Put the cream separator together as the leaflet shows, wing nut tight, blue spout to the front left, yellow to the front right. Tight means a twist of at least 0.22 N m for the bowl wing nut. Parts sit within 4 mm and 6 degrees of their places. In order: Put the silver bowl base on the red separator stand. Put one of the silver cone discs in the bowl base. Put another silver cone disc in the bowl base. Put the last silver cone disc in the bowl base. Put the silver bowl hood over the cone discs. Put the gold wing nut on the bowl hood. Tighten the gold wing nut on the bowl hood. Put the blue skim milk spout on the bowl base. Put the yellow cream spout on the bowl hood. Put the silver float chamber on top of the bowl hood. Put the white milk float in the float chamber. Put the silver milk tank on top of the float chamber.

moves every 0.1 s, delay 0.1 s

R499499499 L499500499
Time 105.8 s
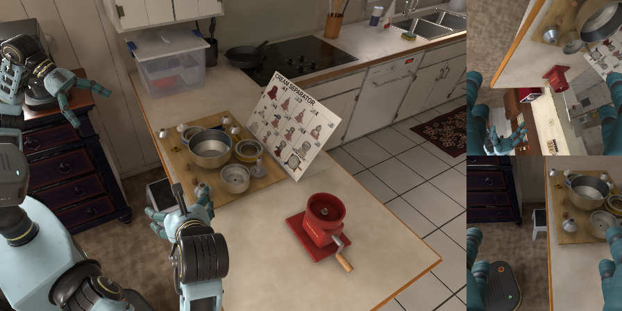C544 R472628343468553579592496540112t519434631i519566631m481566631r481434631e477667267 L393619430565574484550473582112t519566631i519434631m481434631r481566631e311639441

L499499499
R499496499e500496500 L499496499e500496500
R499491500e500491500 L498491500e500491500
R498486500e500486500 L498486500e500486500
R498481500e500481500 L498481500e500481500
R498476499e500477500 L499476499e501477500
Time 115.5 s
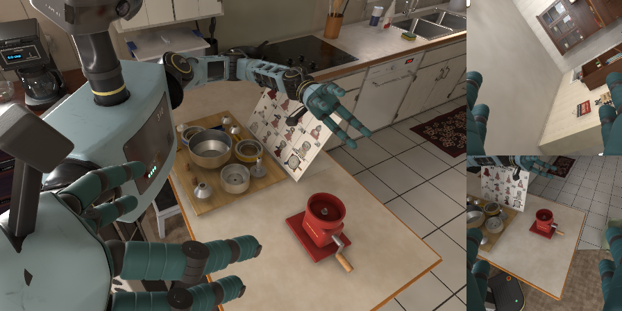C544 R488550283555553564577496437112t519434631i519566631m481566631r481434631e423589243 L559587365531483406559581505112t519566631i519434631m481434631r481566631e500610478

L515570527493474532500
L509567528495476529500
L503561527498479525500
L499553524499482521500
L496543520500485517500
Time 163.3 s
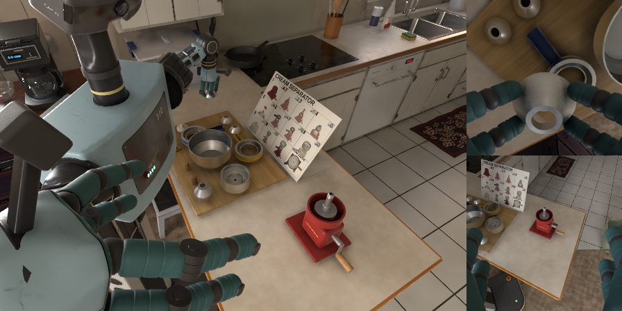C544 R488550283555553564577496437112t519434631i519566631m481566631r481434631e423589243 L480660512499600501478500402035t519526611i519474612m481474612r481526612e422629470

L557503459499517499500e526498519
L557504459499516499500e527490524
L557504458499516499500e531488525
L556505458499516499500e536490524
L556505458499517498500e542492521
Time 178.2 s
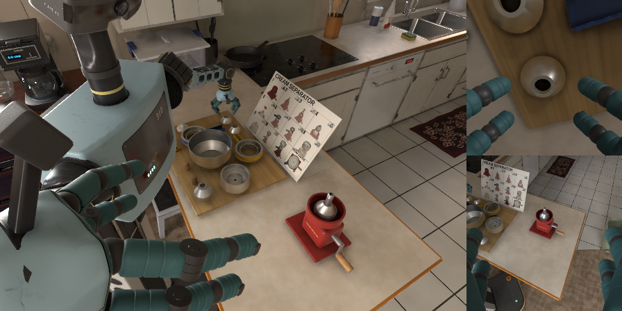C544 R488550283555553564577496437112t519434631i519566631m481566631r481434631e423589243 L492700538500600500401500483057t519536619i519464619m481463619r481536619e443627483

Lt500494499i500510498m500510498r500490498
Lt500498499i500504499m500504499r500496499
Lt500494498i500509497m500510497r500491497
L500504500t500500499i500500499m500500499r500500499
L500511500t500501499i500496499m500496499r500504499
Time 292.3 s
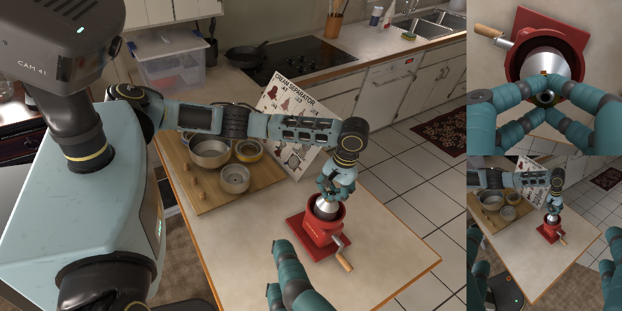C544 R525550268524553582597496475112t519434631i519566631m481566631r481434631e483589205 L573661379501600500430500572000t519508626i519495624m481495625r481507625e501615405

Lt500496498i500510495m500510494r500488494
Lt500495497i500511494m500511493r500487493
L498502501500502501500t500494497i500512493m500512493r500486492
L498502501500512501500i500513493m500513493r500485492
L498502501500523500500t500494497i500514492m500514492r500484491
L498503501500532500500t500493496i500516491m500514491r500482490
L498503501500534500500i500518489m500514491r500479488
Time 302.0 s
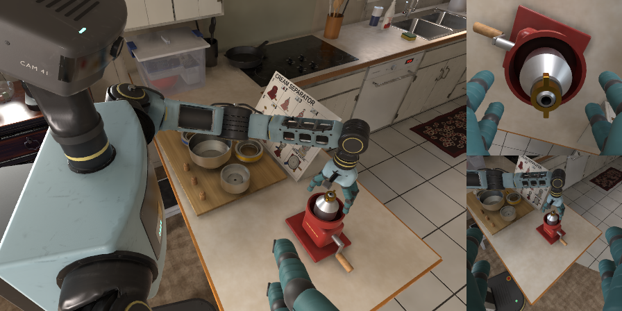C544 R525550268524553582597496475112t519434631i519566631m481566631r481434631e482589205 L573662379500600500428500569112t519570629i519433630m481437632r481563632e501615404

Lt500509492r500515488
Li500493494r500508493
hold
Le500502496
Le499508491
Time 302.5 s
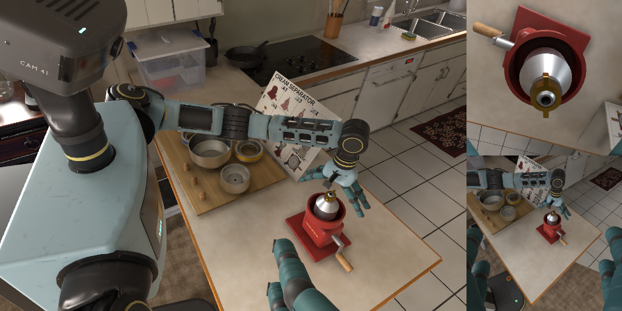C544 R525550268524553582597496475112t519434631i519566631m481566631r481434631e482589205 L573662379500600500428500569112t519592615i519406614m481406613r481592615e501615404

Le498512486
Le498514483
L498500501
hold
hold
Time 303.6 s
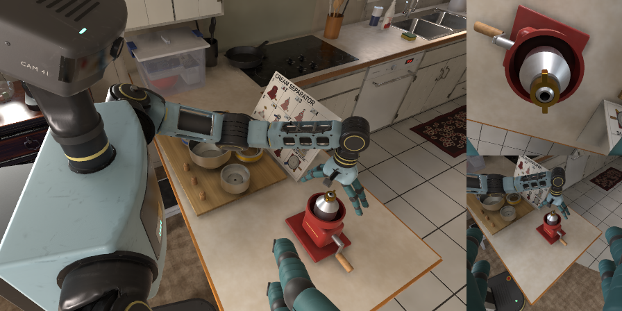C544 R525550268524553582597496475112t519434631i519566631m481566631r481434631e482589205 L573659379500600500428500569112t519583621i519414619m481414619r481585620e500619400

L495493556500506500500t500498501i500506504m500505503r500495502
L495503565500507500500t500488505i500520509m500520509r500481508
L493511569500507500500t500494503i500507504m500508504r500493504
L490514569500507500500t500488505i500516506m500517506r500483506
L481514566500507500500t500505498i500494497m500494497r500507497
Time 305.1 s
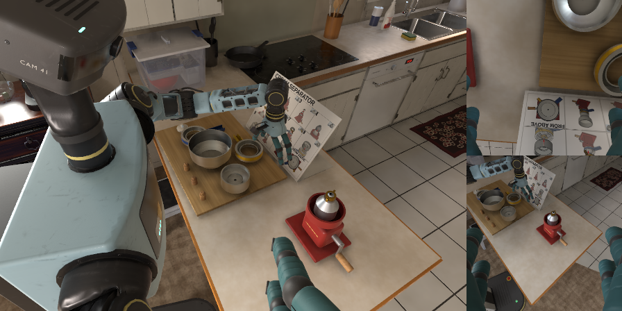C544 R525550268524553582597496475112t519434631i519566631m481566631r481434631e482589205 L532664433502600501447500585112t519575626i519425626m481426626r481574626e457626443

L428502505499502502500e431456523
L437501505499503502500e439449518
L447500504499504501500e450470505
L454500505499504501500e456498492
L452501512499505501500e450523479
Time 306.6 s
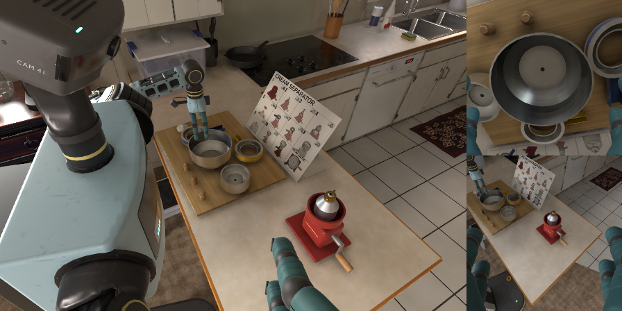C544 R525550268524553582597496475112t519434631i519566631m481566631r481434631e482589205 L467665469501600499480501598112t519575626i519425626m481426626r481575626e400621434

L478513567502518500500
L479525561502520500500
L482538554502521500500
L485550540502521500500
L489557527502519500500
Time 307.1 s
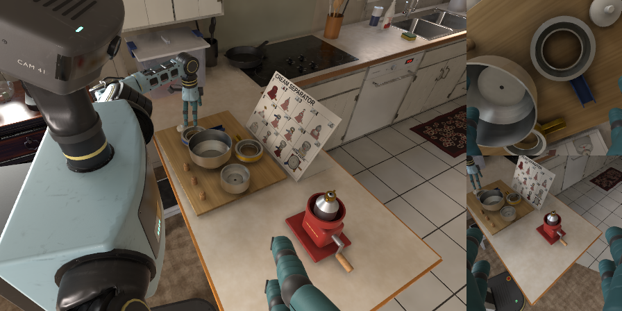C544 R525550269524553582597496475112t519434631i519566631m481566631r481434631e482589205 L459674497500600498511502599112t519575626i519425626m481426626r481575626e408616442

L492554514502515500500
L495545506502511500500e510501505
L497529501502507500500e505498503
L497515500
L498506499
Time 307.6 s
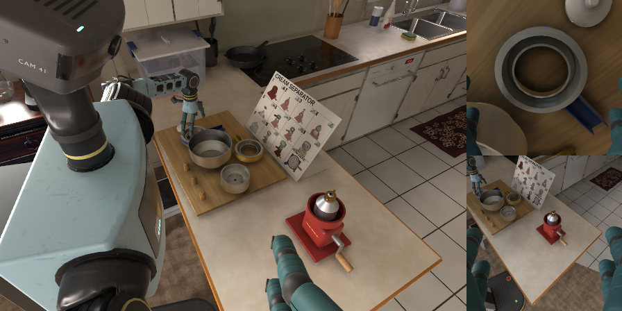C544 R525550269524553581597496475112t519434631i519566631m481566631r481434631e483589205 L457691502500600499530501595112t519575626i519425626m481426626r481575626e412617444

hold
hold
hold
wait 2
L499500498
hold
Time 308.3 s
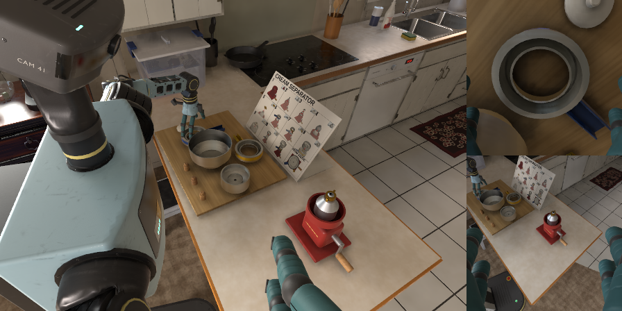C544 R525550269524553581597496475112t519434631i519566631m481566631r481434631e483589205 L457693502500600500531500595112t519575626i519425626m481426626r481575626e412616444

L500500498
hold
hold
hold
L499507499
L499515499
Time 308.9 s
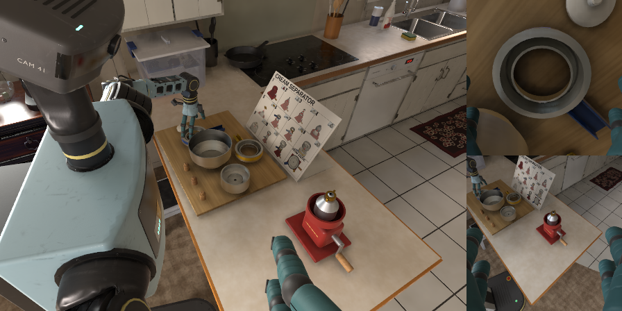C544 R525550269524553581597496475112t519434631i519566631m481566631r481434631e483589205 L457693502500600500531500595112t519575626i519425626m481426626r481575626e412617444

L500524499
L501528499
L500526499
L500521499
L499513499
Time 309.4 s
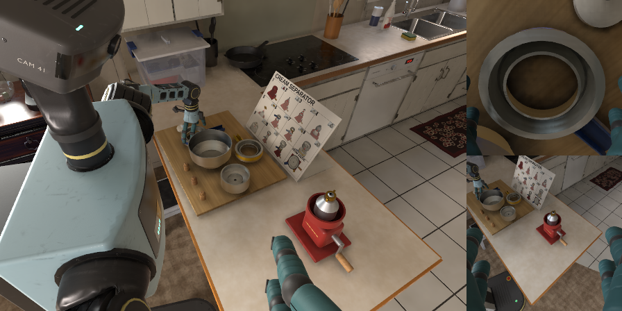C544 R525550269524553581597496475112t519434631i519566631m481566631r481434631e483589205 L457703501500600500530500595112t519575626i519425626m481426626r481575626e415620444

hold
hold
hold
hold
Lt500481506i500512505m500512505r500488505
Lt500471509i500514506m500515506r500485506
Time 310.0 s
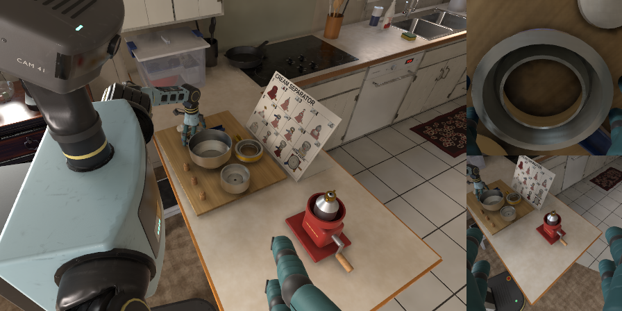C544 R525550269524553581597496475112t519434631i519566631m481566631r481434631e483589205 L457706501500600500531500595112t519575626i519425626m481426626r481575626e416621444

Lt500471507i500516506m500516506r500484506
Lt499471504i500516505m500516505r500484505
Lt499471503r500484504
Lt498471502r500484503
Lt498471502r500483503
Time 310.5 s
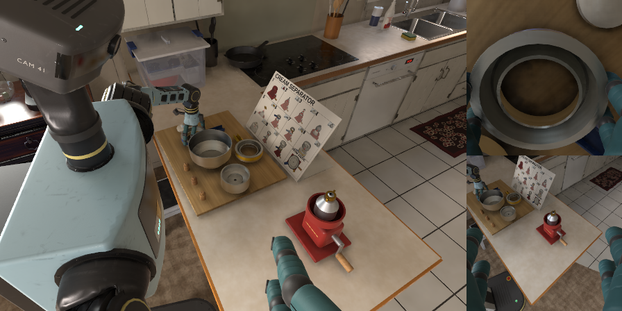C544 R525550268524553581597496475112t519434631i519566631m481566631r481434631e483589205 L457705501500600501530499595112t519558632i519429628m481430628r481560632e416621444

Lt498471502r500483503
Lt498471501i501520507m499520507r500483503
hold
hold
L499494499499500500500
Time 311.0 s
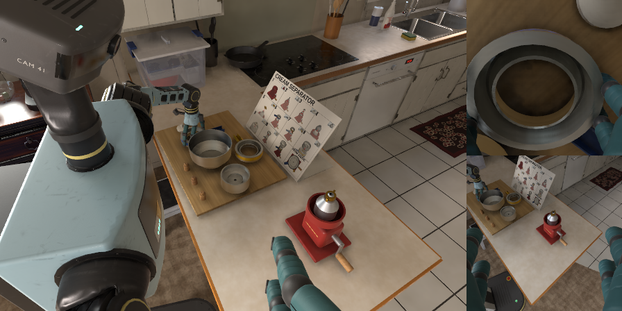C544 R525550268524553581597496475112t519434631i519566631m481566631r481434631e483589205 L457705501500600501530499595112t518554632i519425626m481425626r481555633e416621444

L499487499
L500476499
L500470499
L500470499
L499475499
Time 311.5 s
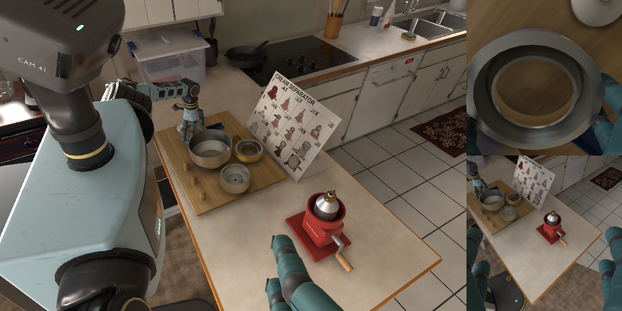C544 R525550269524553581597496475112t519434631i519566631m481566631r481434631e483589205 L457698501500600500530500595112t517554632i519424625m481425626r481554633e413618444

L499484500
hold
hold
hold
L499499499
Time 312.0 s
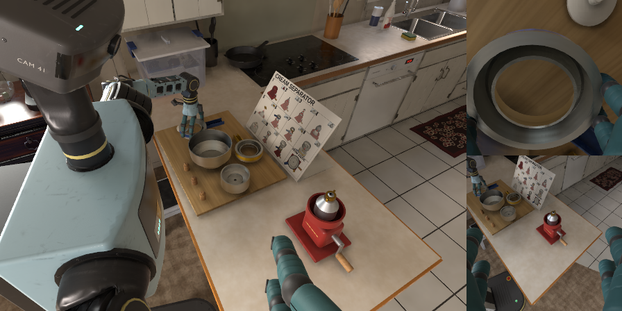C544 R525550269524553581597496475112t519434631i519566631m481566631r481434631e483589205 L457693501500600500530500595112t517554632i519424625m481425626r481554633e412617444

hold
L499493499
L499484499
L500469498500499500500
L501453496
L504450488500494500500
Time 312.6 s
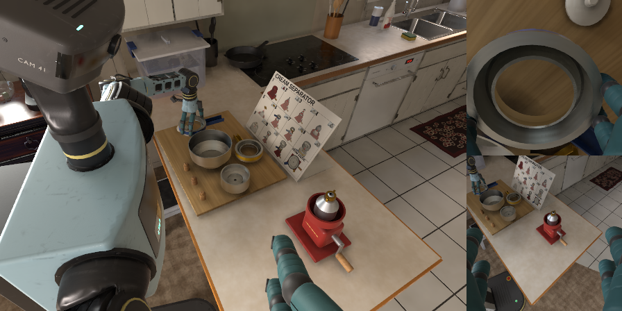C544 R525550269524553581597496475112t519434631i519566631m481566631r481434631e483589205 L457687501500600500530500595112t517554632i519424625m481425626r481554633e410616444

L509458474500488500500e487506490
L513473463500481500500e487513487
L517485456500478500500
L518493454500476500500
L518496453499476500500
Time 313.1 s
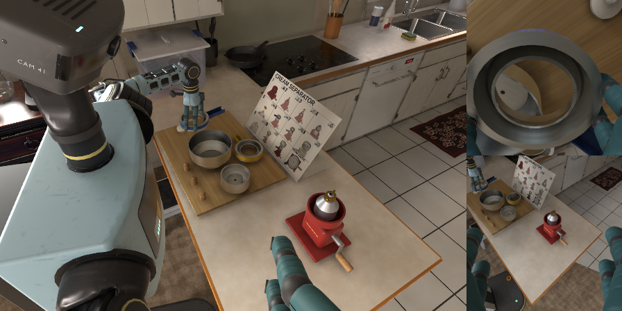C544 R525550269524553581597496475112t519434631i519566631m481566631r481434631e482589205 L463673487500600501506499600112t517554632i519424625m481425626r481554633e403619438

L518498452499476500500
L518498452499476500500
L519498452499476500500
L519498453499476500500
L520498453499477500500e502504499
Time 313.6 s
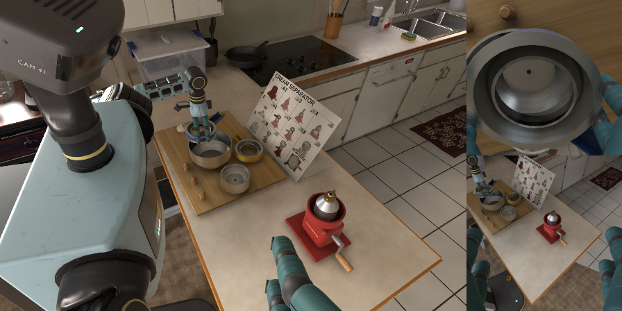C544 R525550268524553581597496475112t519434631i519566631m481566631r481434631e482589205 L471673468499600502471498596112t517554632i519424625m481425626r481554633e402623435

L521497454500477499500e505502501
L524497455500476499500
L527496456499476499500
L531495457499476499500
L536494459499477499500
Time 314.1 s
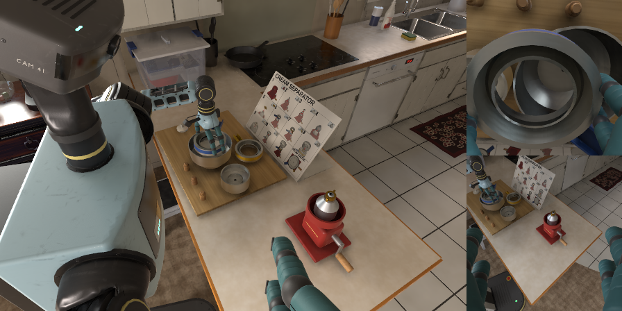C544 R525550268524553581597496474112t519434631i519566631m481566631r481434631e483589205 L479672451499600502443498582112t517554632i519424625m481425626r481554633e405624435

L541493461499477499500e538494524
L547491464499476500500
L552489468499476500500
L557488473499477499500e564493519
L562486480500479499500e568502509
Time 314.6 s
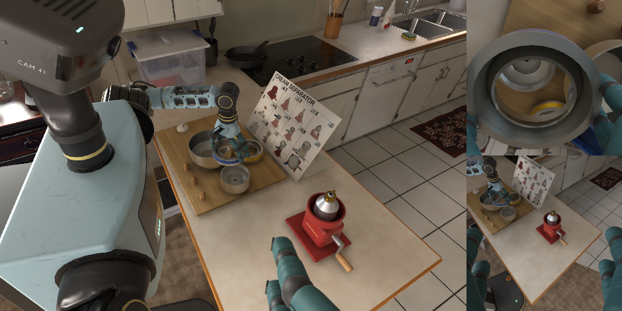C544 R525550268524553581597496474112t519434631i519566631m481566631r481434631e482589205 L501668435498600502417497556112t517554632i519424625m481425626r481554633e427621447

L566485486500481499500e571509499
L568484489500483499500e572505494
L569483492500485498500e570497491
L569483494500486498500e569492487
L569483495500486498500e567487484
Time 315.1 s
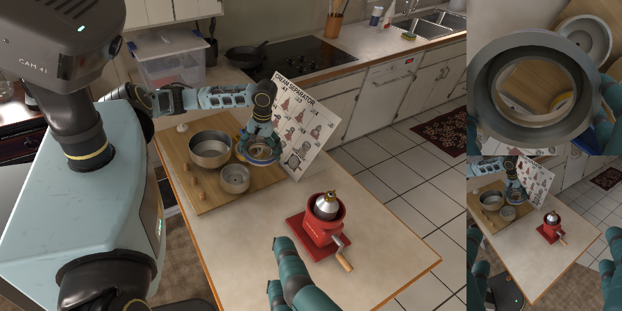C544 R525550268524553581597496474112t519434631i519566631m481566631r481434631e483589205 L526663431497600501407497536112t517553632i519424625m481425626r481554633e451624446

L569483495501485498500e567486477
L569482494501485498500e566484470
L568482490501485498500
L567483485501484499500
L563483475501482499500
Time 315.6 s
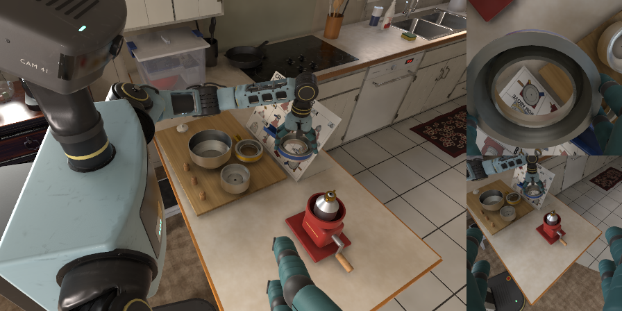C544 R525550268524553581597496474112t519434631i519566631m481566631r481434631e483589205 L558656427497600500401497513112t517553632i519424625m481425626r481554633e484616432

L556483464502480499500
L544485452502479498500
L528487442502479499500
L512490436502480499500
L499493433501481499500
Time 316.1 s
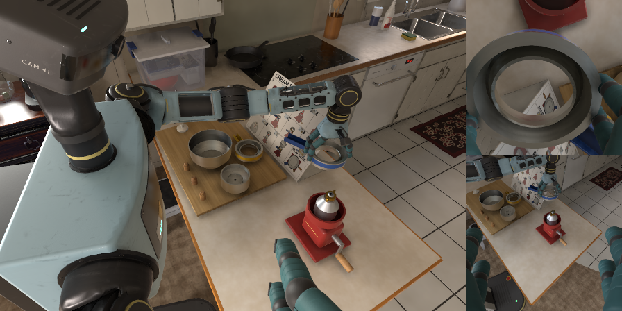C544 R525550268524553581597496474112t519434631i519566631m481566631r481434631e483589205 L575651410496600500401496486112t517553632i519424625m481425626r481554633e499608414

L491496433500483499500
L487498434500484500500
L488500443500486500500
L490503455499488501500
L493505471499491501500
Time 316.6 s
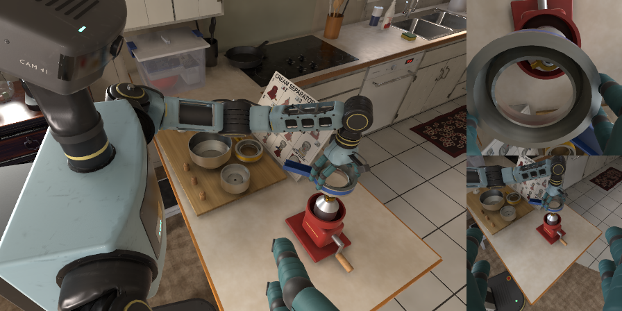C544 R525550268524553582597496475112t519434631i519566631m481566631r481434631e483589205 L572650383497600500407497463112t517553632i519424625m481425626r481554633e502613405

L495504486
hold
hold
hold
hold
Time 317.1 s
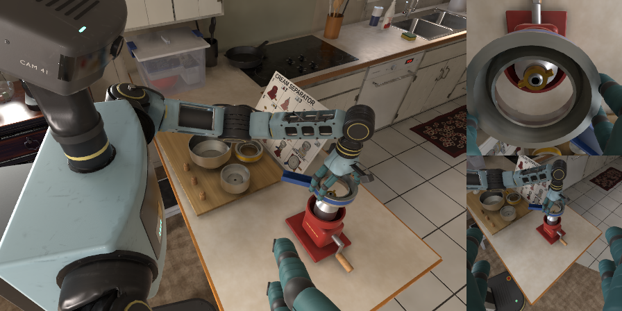C544 R525550268524553581597496475112t519434631i519566631m481566631r481434631e483589205 L571652378496600499410496458112t517553632i519424625m481425626r481554633e502615402

hold
hold
hold
L498498502
hold
hold
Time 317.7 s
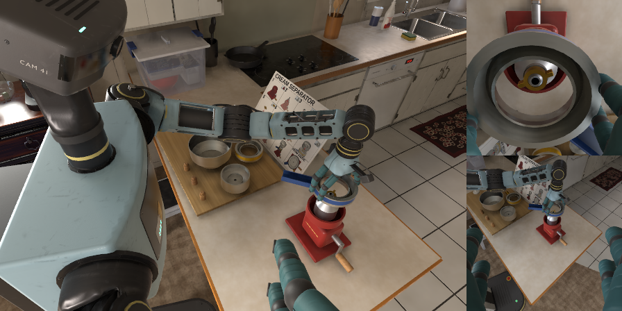C544 R525550268524553582597496475112t519434631i519566631m481566631r481434631e483589205 L571652378496600499409496458112t517553632i519424625m481425626r481554633e502615402

L498499501
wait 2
L498507501501500499500e499501502
L498516501e498504502
L498525501
L498529501
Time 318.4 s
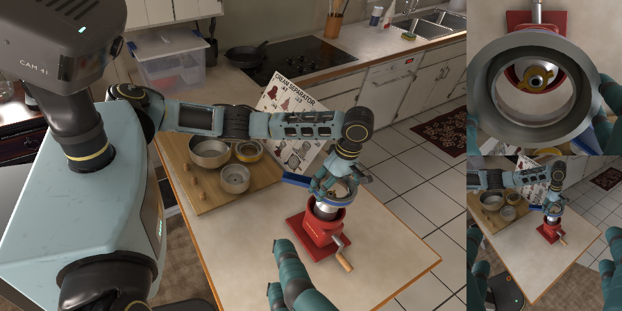C544 R525550268524553582597496475112t519434631i519566631m481566631r481434631e483589205 L571654378497600500409497458112t517553632i519424625m481425626r481554633e501615402

L498531501
L498532501
L498528501
L498523501
L498519501
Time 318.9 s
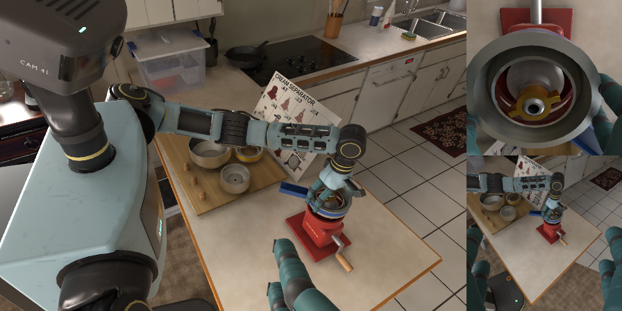C544 R525550268524553582597496474112t519434631i519566631m481566631r481434631e483589205 L571667378496600500409497458112t517553632i519424625m481425626r481554633e500620402

L499515501
L499510501
hold
hold
hold
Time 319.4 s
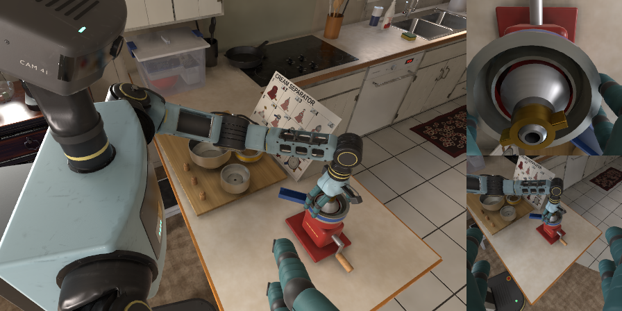C544 R525550268524553582597496475112t519434631i519566631m481566631r481434631e483589205 L571673378497600500409497458112t517553632i519424625m481425626r481554633e499622401

L498500501
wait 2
Lt500510499i500491494m500489493r500503500
Lt500516497i500488493m500487492r500510498
Lt500523493i500489493m500488492r500516495
Lt500521491i500492494m500492494r500516494
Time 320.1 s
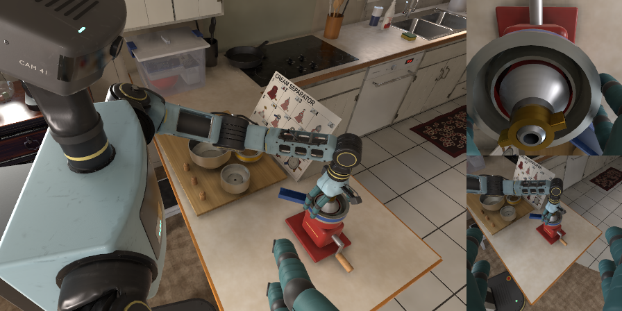C544 R525550268524553582597496475112t519434631i519566631m481566631r481434631e483589205 L571673378497600500409497458112t517564631i519417621m481416621r481559633e499622401

Lt501516492i500499500m500500501r500515494
Li500503503m500503503r500511495
Lt501504498i500504504m500505504r500509496
Lr500508496
Lr500506496
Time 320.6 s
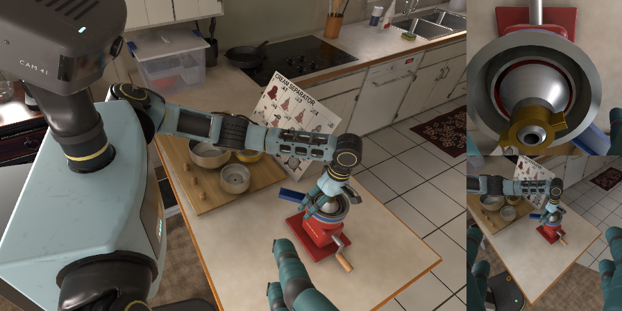C544 R525550268524553582597496475112t519434631i519566631m481566631r481434631e483589205 L571673378497600500409497458112t518584622i519415620m481415620r481577626e499622401

Li500501501m500501501
hold
hold
L498489501r500501500
L498478502500501500500
